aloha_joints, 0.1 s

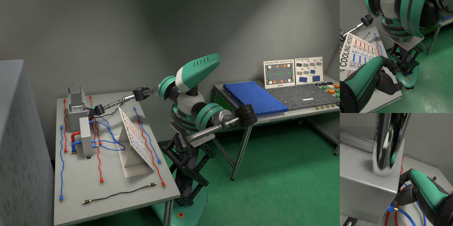R joints 33 57 -32 78 12 -93 123, 481 -607 913, 25 -29 -92, -37 -91 18, 12, tips 13 33 124, 24 59 125, 6 62 125, -10 43 56, -22 42 51. L joints -2 132 0 117 -20 88 94, 253 291 1143, -35 20 -92, 32 94 9, 29, tips 15 -25 124, 24 -69 125, 7 -68 125, -10 -40 66, -21 -39 60. Torso joints 320. Base. Camera 977 1015 2093, -51 -65 -56, -82 57 8
[-0.034, 2.298, 0.001, 2.050, -0.351, 1.538, 1.646, 0.30, 0.015, -0.025, 0.124, 0.024, -0.069, 0.125, 0.007, -0.068, 0.125, -0.010, -0.040, 0.066, -0.021, -0.039, 0.060, 0.568, 0.998, -0.555, 1.355, 0.203, -1.627, 2.152, 0.13, 0.013, 0.033, 0.124, 0.024, 0.059, 0.125, 0.006, 0.062, 0.125, -0.010, 0.043, 0.056, -0.022, 0.042, 0.051, 0.320, 0.000, 0.000, 0.000]

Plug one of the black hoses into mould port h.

[-0.039, 2.299, 0.005, 2.046, -0.350, 1.537, 1.646, 0.30, 0.015, -0.025, 0.124, 0.024, -0.069, 0.125, 0.007, -0.069, 0.125, -0.010, -0.040, 0.066, -0.021, -0.040, 0.059, 0.566, 0.999, -0.552, 1.356, 0.205, -1.624, 2.154, 0.00, 0.015, 0.039, 0.122, 0.024, 0.056, 0.124, 0.005, 0.059, 0.123, -0.010, 0.043, 0.056, -0.021, 0.041, 0.051, 0.320, 0.000, 0.000, 0.000]
